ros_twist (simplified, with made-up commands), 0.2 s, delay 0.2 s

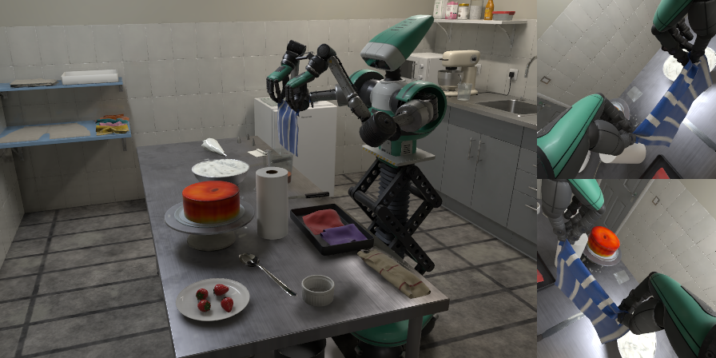R 481 -97 1253, 2 1 -100, 93 37 2, 0, tips 14 37 125, 20 49 125, 4 50 125, -13 47 122, -27 49 109. L 482 77 1254, 1 0 -100, -94 35 -1, 0, tips 15 -37 125, 21 -49 125, 3 -47 125, -12 -47 122, -28 -49 109. Base. Camera 1143 1667 1594, -31 -89 -34, -94 33 -1

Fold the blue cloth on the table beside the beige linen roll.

right_twist: {linear: {x: 0.000, y: 0.000, z: 0.000}, angular: {x: 0.00, y: 0.00, z: 0.00}}
right_gripper: {position: 0.000}
right_thumb: {thumb_x: 0.000, thumb_y: 0.000, thumb_z: 0.000}
right_index: {index_x: 0.000, index_y: 0.000, index_z: 0.000}
right_middle: {middle_x: 0.000, middle_y: 0.000, middle_z: 0.000}
right_ring: {ring_x: 0.000, ring_y: 0.000, ring_z: 0.000}
right_little: {little_x: 0.000, little_y: 0.000, little_z: 0.000}
left_twist: {linear: {x: 0.000, y: 0.000, z: 0.000}, angular: {x: 0.00, y: 0.00, z: 0.00}}
left_gripper: {position: 0.000}
left_thumb: {thumb_x: 0.000, thumb_y: 0.000, thumb_z: 0.000}
left_index: {index_x: 0.000, index_y: 0.000, index_z: 0.000}
left_middle: {middle_x: 0.000, middle_y: 0.000, middle_z: 0.000}
left_ring: {ring_x: 0.000, ring_y: 0.000, ring_z: 0.000}
left_little: {little_x: 0.000, little_y: 0.000, little_z: 0.000}
cmd_vel: {linear: {x: 0.000, y: 0.252}, angular: {z: 0.00}}
